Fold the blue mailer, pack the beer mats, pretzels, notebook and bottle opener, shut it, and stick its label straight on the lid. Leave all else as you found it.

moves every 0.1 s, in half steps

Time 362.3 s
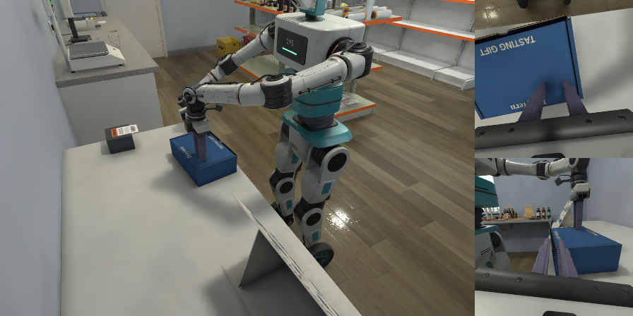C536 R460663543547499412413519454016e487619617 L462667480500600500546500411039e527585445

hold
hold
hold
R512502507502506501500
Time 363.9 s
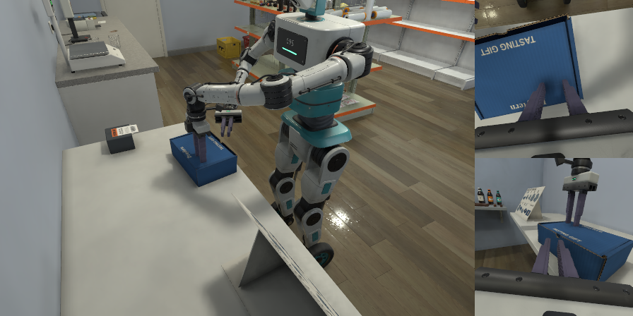C536 R484669525491508401401504510016e515619649 L462667480500600499546500411039e527585445

R514508447502520505500
R507506457500516504500e554550480
R503502468501512503500e549540482
R501502483502508501500
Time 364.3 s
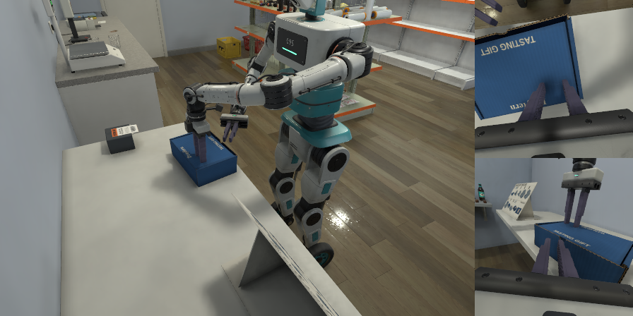C536 R486670517479508403402501521016e526630645 L462667480500600499546500411039e527585445

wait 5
R498502499
hold
hold
R498502499
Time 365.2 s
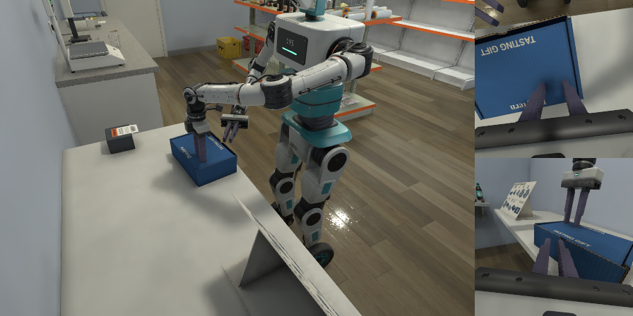C536 R486670517479509403402501522016e527630644 L462667480500600499546500411039e527585445

R495502496
R492502494
R492502494
R492502494e503508493
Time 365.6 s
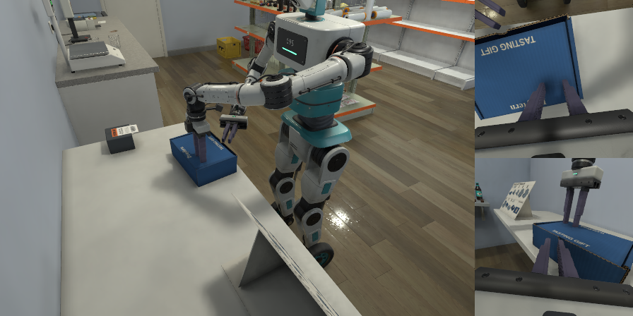C536 R485670516479509403402501521016e526631643 L462667480500600499546500411039e527585445

R492502494
R492504494
R492504494
R493502497
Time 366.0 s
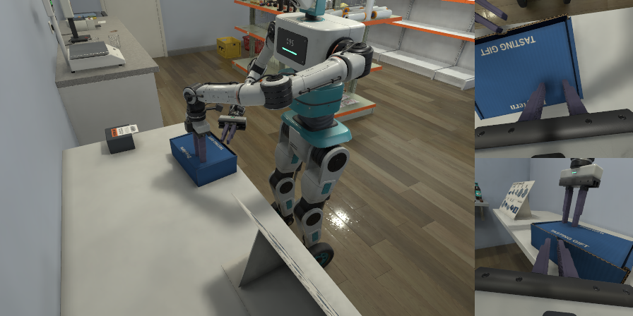C536 R483671515479509403402501521016e526632642 L462667480499600499546500411039e527585445

R493502497
R491502496
R491502496
R491502496
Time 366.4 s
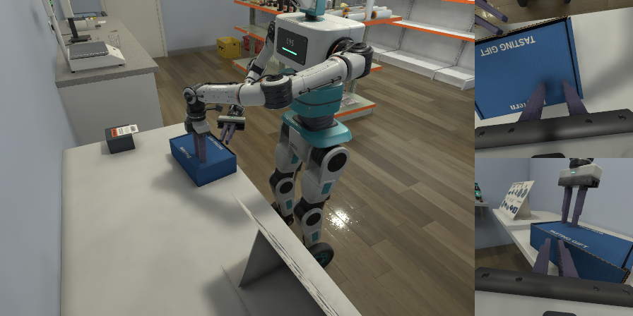C536 R482671514479508403402501521016e525632641 L462667480499600499546500411040e527585445

hold
R492502499
R490502498
hold
